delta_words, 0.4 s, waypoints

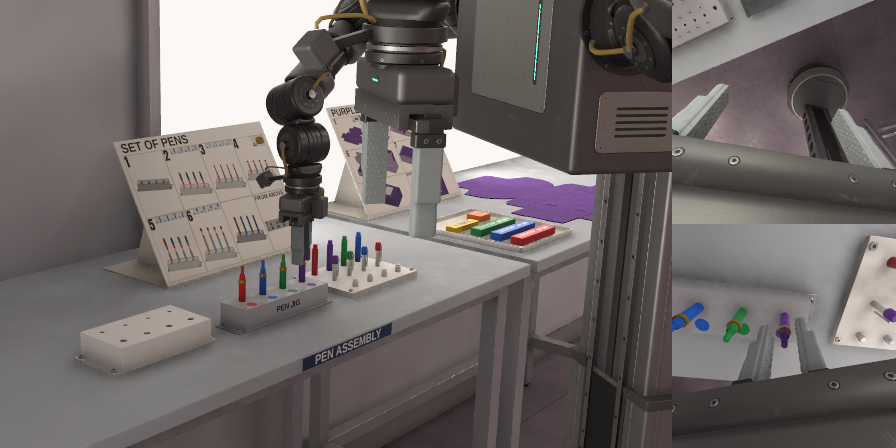R -48 514 1775, 0 100 0, 34 0 94, 24. L 58 194 836, 0 100 0, -29 0 96, 110. Base. Camera 1465, 1 25 97, 100 -3 0

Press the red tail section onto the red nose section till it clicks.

R right 4 up 50 away 20 cw 4 open 2 L right 0 B500500500
